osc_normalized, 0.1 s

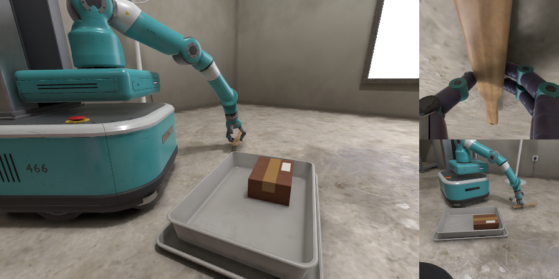R 488 359 35, 22 30 -93, -96 23 -15, 24, tips 0 -20 121, 10 19 123, -10 19 123. Camera 388 -592 333, -4 95 -30, 100 3 -2

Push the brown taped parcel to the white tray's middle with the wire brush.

[-0.006, -0.001, 0.013, 0.000, 0.000, 0.000, 0.82, 0.000, 0.000, 0.000, 0.000, 0.000, 0.000, 0.000, 0.000, 0.000]
